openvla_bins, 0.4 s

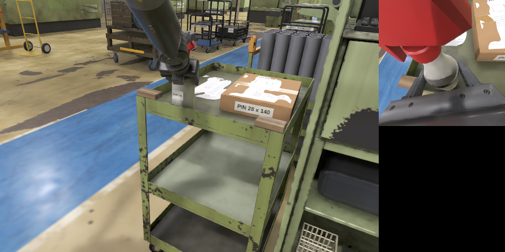R -19 -150 871, 10 20 97, 99 11 -13, 76. Camera 1168, 4 -89 -45

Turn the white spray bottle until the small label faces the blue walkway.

129 128 127 125 211 170 153
